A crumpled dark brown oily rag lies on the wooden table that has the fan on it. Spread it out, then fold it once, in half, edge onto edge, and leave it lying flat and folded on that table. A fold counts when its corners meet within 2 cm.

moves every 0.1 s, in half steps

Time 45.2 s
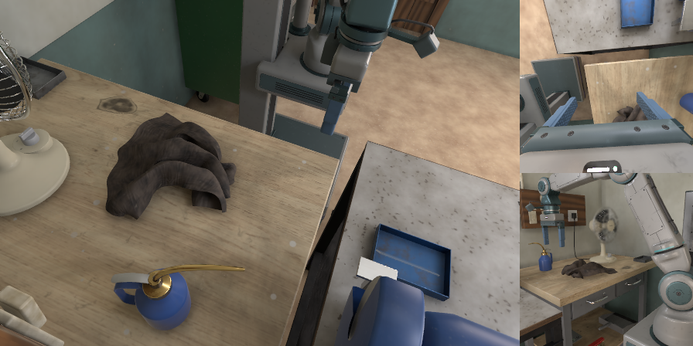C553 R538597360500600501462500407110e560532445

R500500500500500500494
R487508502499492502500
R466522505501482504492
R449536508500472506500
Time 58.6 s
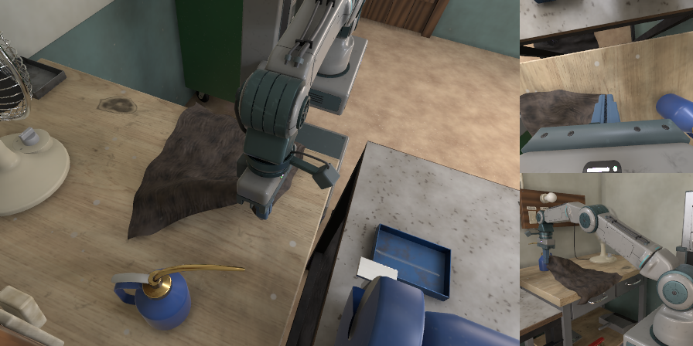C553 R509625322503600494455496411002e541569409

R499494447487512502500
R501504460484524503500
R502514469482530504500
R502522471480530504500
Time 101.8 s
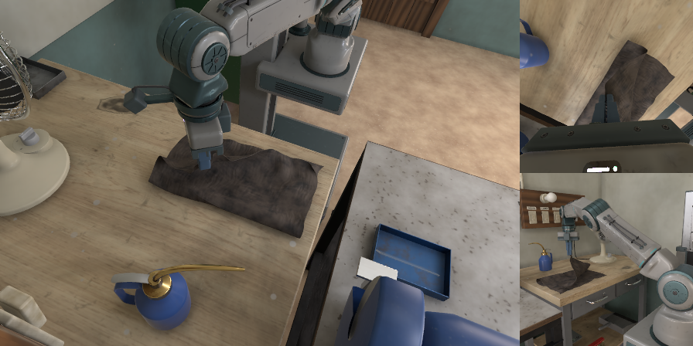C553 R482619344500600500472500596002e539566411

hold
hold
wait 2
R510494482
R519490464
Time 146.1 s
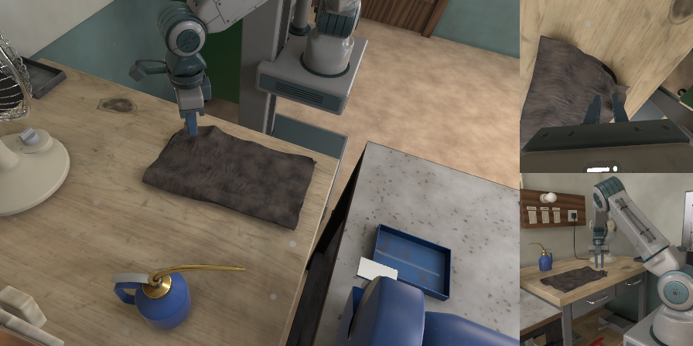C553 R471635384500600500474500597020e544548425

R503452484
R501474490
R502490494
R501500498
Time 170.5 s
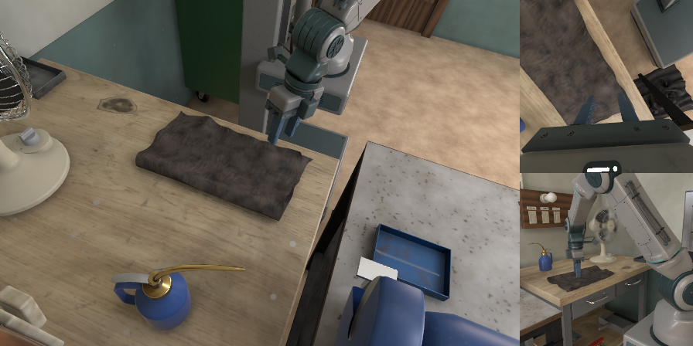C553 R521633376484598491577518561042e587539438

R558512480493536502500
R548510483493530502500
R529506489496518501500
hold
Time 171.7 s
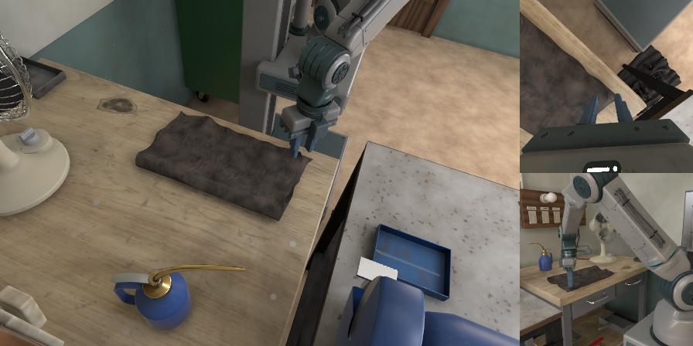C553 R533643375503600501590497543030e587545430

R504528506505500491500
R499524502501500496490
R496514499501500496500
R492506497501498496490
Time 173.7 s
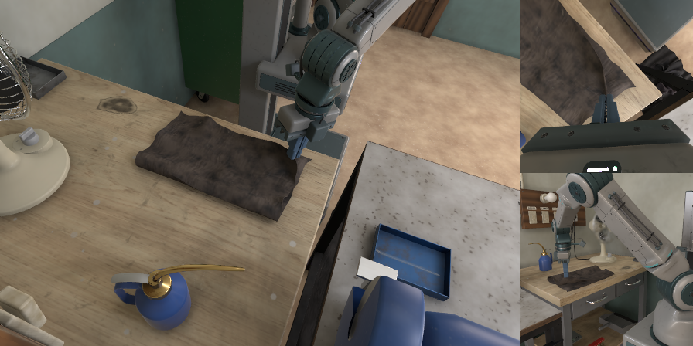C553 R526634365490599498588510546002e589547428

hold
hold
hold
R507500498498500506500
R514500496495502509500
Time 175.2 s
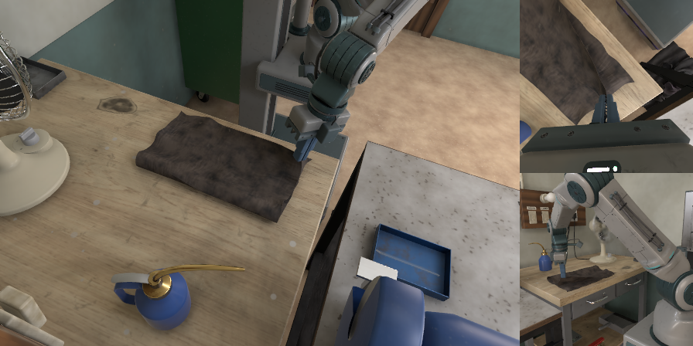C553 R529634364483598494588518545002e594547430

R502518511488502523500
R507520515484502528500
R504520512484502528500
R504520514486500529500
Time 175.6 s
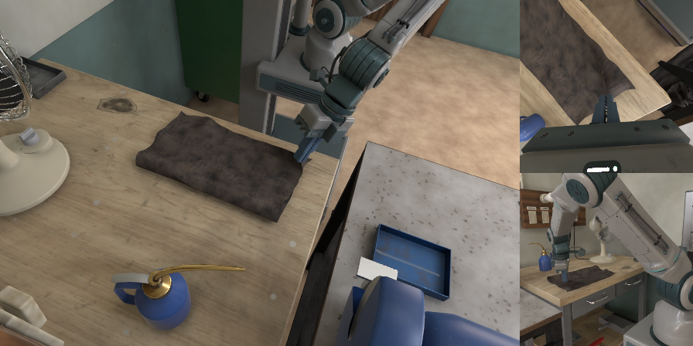C553 R530639367464592484583539540002e604548435

R504520512487500525500
R502520511488500523500
R501520511488500521500
R502520511489500519500
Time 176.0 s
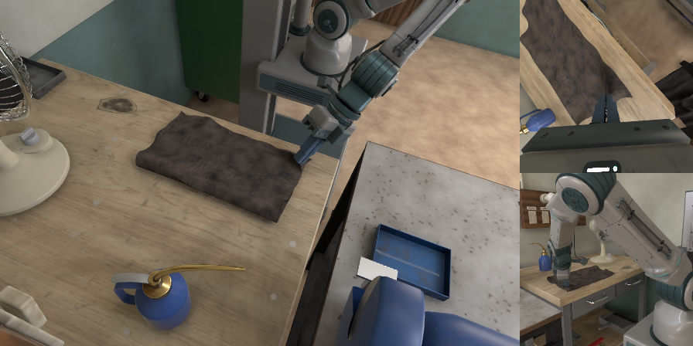C553 R531643369450583476575556536002e614552438

R501518509490500518514
R500510506
R501502503
R500498500500500500500
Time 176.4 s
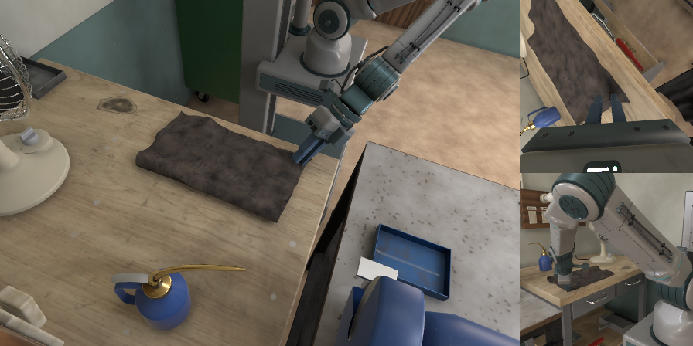C553 R531644370445579473571561534016e619556439

hold
hold
hold
R509492505
R516484510500500500503
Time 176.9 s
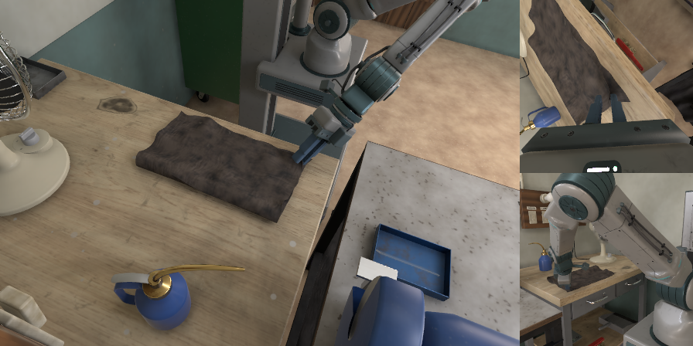C553 R531644370444579474571562534016e620556440

R521480512500500500503
R520480509
R518478508502500494500
R514474507506500487500
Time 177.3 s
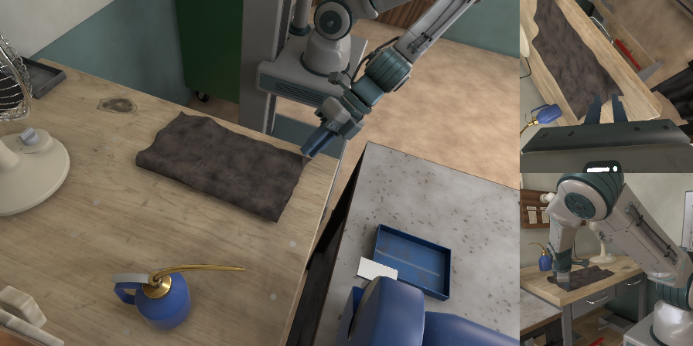C553 R536640372445580474572561534019e623555445

R509474505512500479500
R508476503512500477500
R504484501508500484500
R502492501
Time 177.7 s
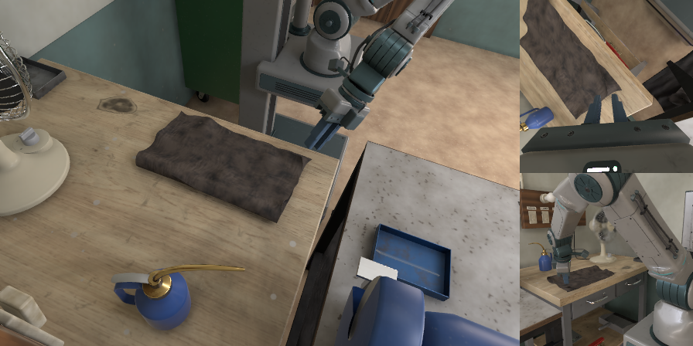C553 R537635373457588479579548538019e616548446

hold
hold
R491506495506500487494
R480512491514500473490
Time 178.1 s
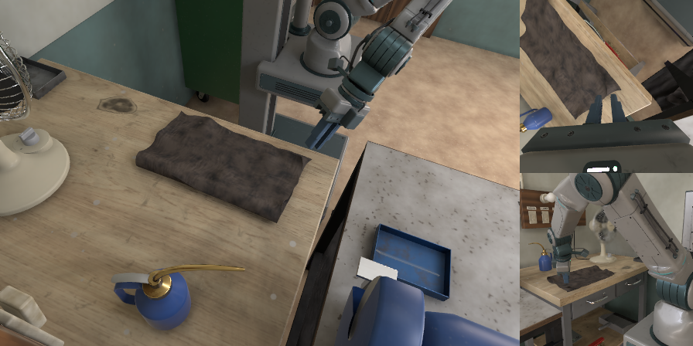C553 R537635373460590481581544539013e613547445

R470512490516500467500
R474512491516500467492
R478512490516500467500
R478514490516500467500
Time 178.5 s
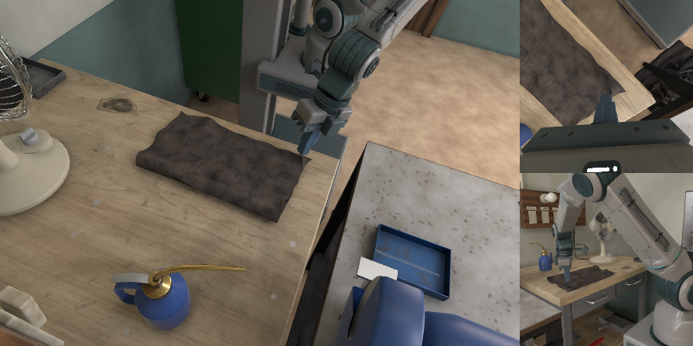C553 R532638371482598492588520543000e597545435

R491518497512500472500
R504524501507500479500
R513526505505500487500
R514526507505500491500
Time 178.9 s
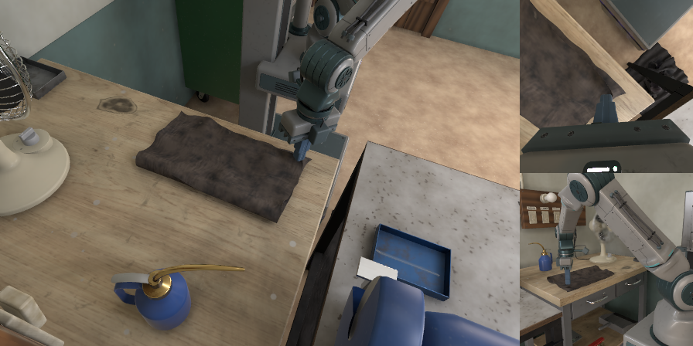C553 R531642370498600498590503544000e589546428

R518522510
R518518510
R516516508
R511516504
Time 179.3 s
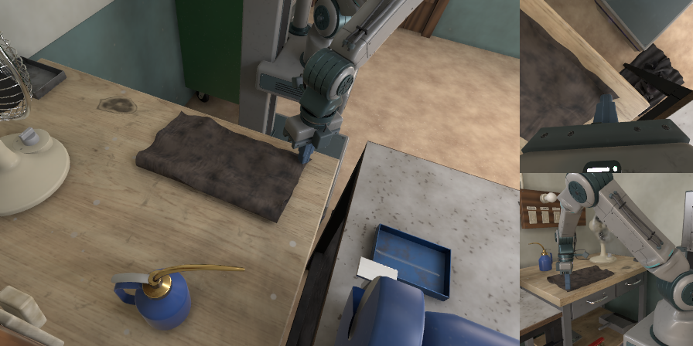C553 R535646372499600500590501544000e590547428

R506512502
hold
R502504501
hold
R501500503
R499484502
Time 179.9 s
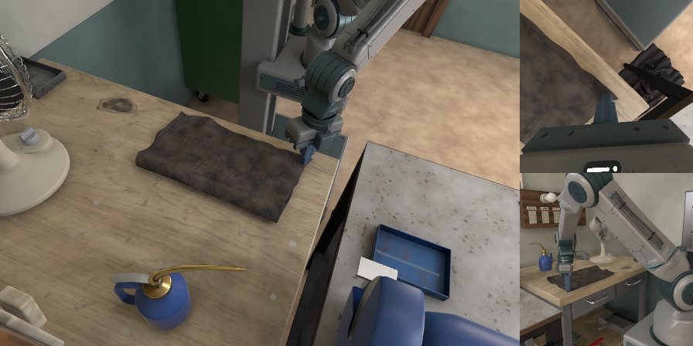C553 R536647372499600500590501544000e590547428

R498466499500500500518
R494448500
R487444500500500500528
R483448500
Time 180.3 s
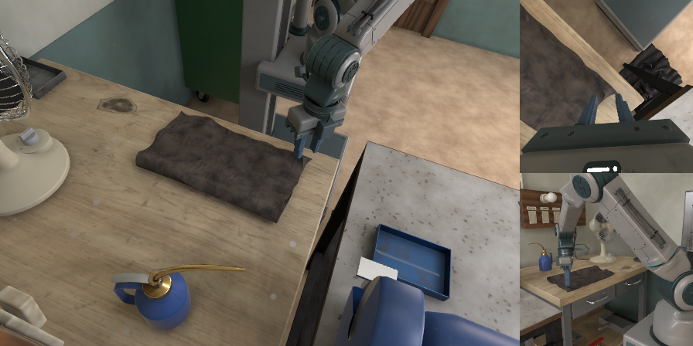C553 R534638373499600500590501544040e589544432

R482460498
R487476500
hold
hold
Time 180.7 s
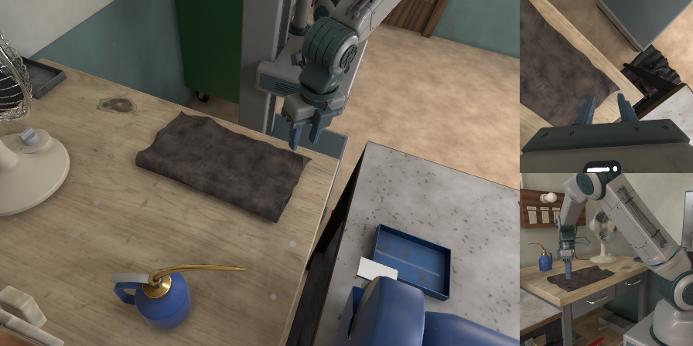C553 R532633372499600500590501544040e588542433

hold
R506506500493500514494
R513512500486500529489
R518514502481500536500
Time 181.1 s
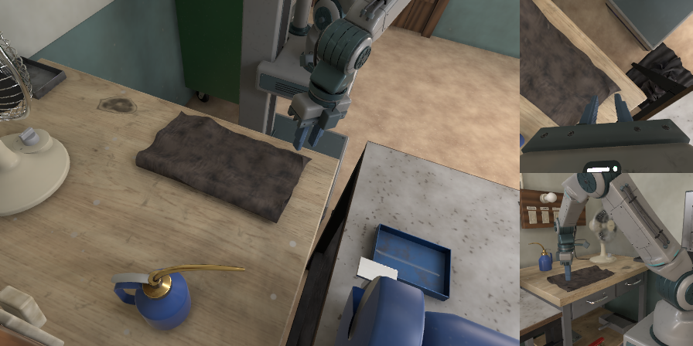C553 R533634373487599494589515543029e593542436

R515514501481500536495
R510516501483500537500e579522527
R509518499484500535500
R503524497490500522500
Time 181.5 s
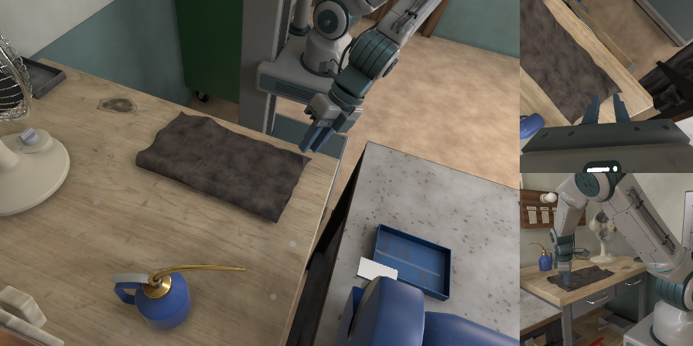C553 R536638372463591482582541540024e608545442

R495530496497500509500
R487534494
R489532494
R492520497
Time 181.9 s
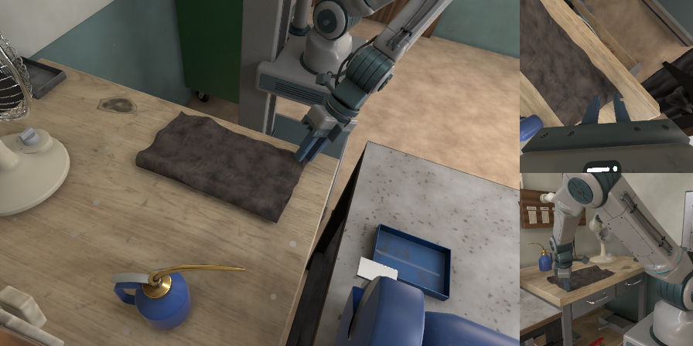C553 R534644371461590482581543539024e609549439

hold
hold
hold
R499500502500500500492
R497502503500500500485
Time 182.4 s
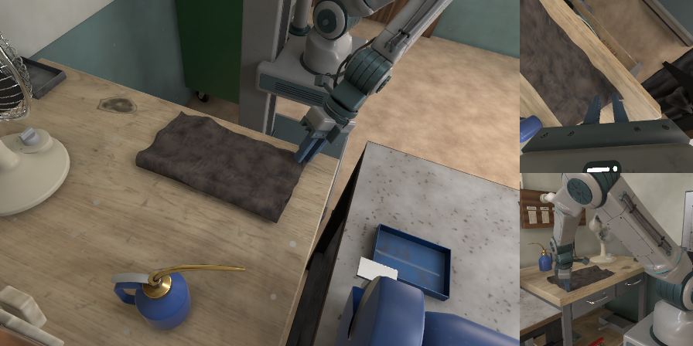C553 R533645372461590482581543539016e609549438

R497504503
R497504501500500500491
R498504499
R498504499
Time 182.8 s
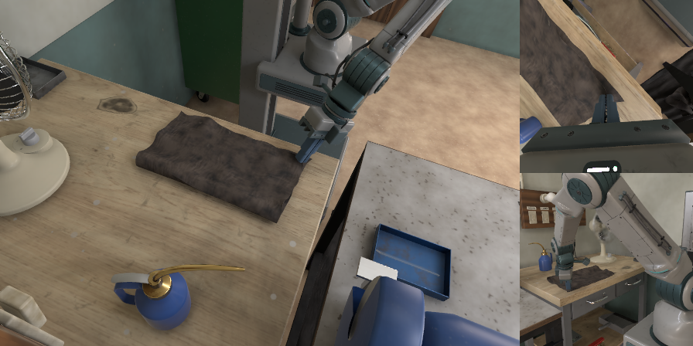C553 R533646372461590482581543540002e608549438

hold
hold
hold
R491486495494500513500
R482472490486500527500
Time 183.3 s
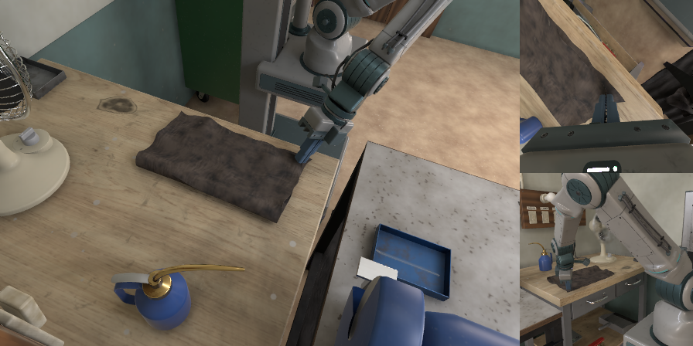C553 R532645371459589481580545539002e610549438

R479466488484500535500
R475470487484500535500
R468472483482500534500
R464476481482500534500
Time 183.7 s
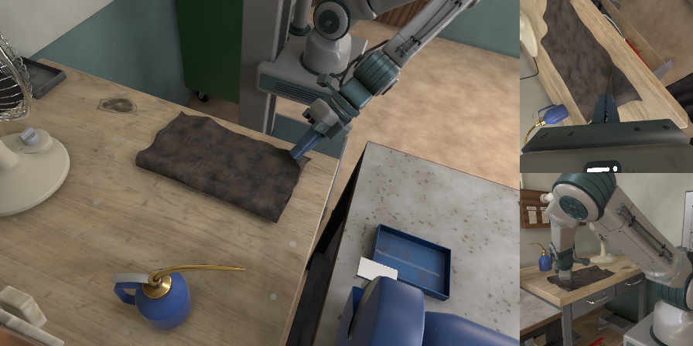C553 R527639368439574471567567532002e621557439

R462478483484500533500
R467480484488500530500
R481488489492500518500
R493496496
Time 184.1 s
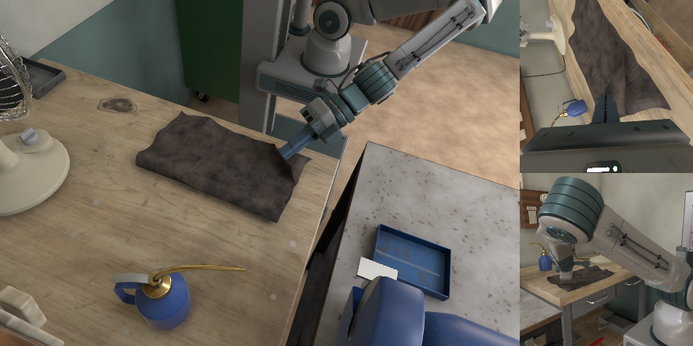C553 R520635365426558465552582525002e627567436

R497500501499500502500
R499500502
hold
R502500501
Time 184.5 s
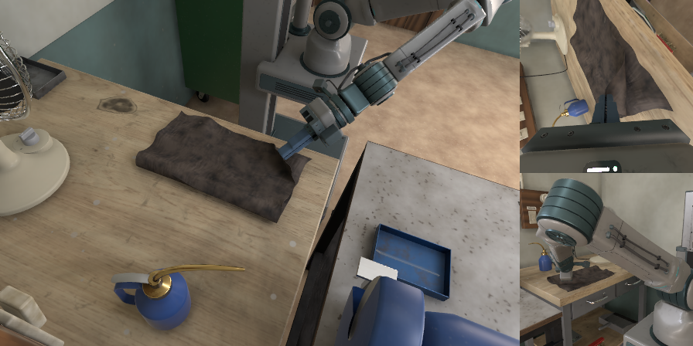C553 R520635365426557465551582525002e628567436

R514504507501500498500
R529510514
R538512519501500496500
R540514518501500496500
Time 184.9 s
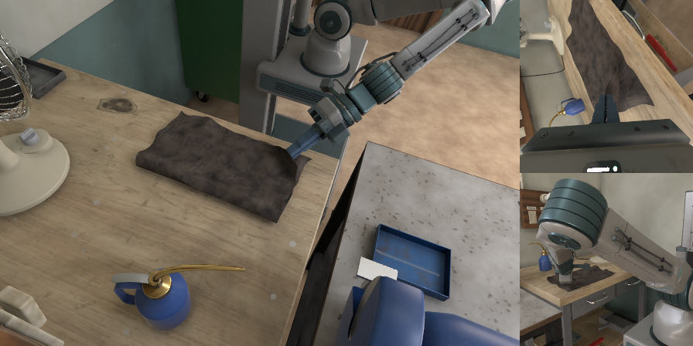C553 R526637368427559465553581526002e631568439

R533514516502500494500
R525516513504500493500
R519516511505500491500
R518516508504500493500
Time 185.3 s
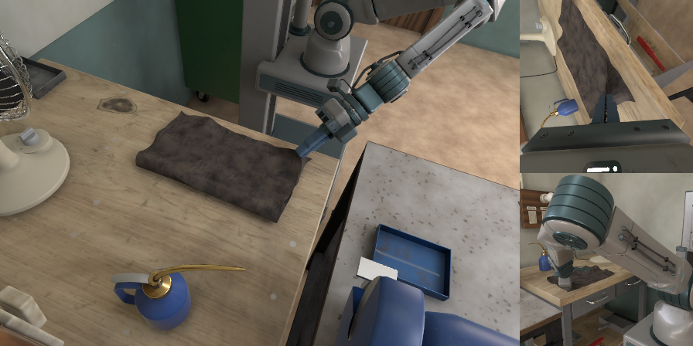C553 R531640371430563466557577528002e633567443

R518518508503500492500
R516516508503500492500
R511510506
hold
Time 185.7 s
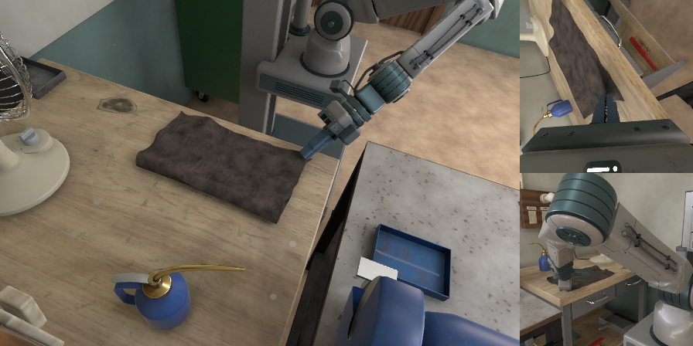C553 R534643372433566467560575529002e633566444

hold
hold
R509500505
R516502508
hold
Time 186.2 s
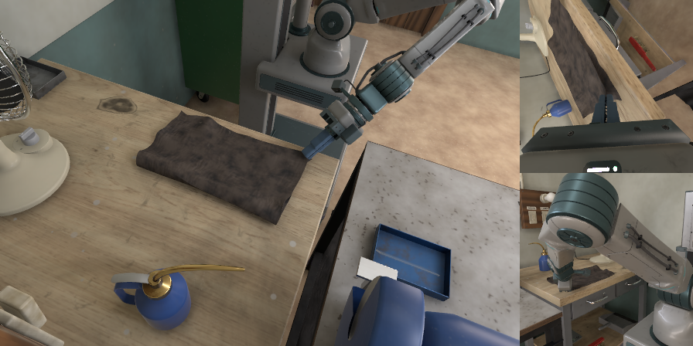C553 R536643373433566467560575529002e634567446

R504500501
hold
hold
hold
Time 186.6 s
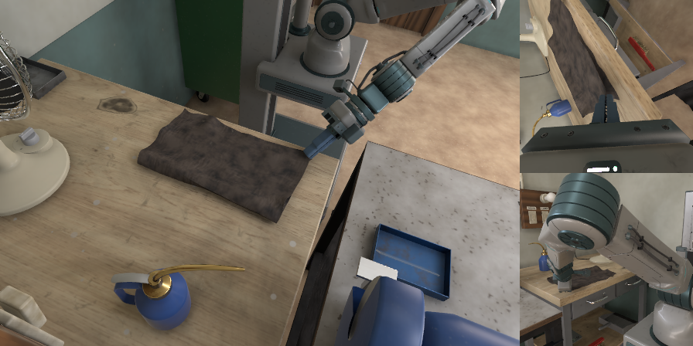C553 R536643373433566467560575529002e635567446

R500500500500500500514
hold
hold
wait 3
R502498501500500500503
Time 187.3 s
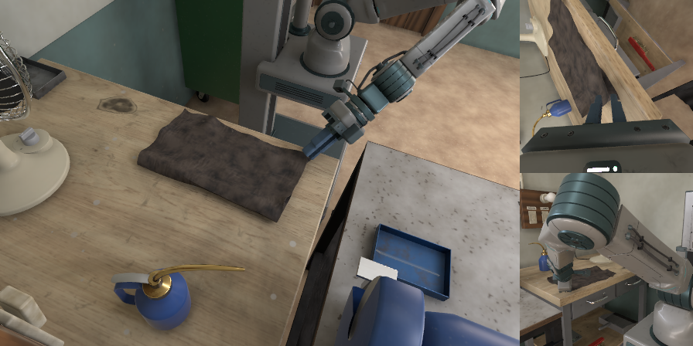C553 R536643373433566467560575529016e635567446

R511492504
R522486510501500498504
R523480512504500493500
R516478508507500486504
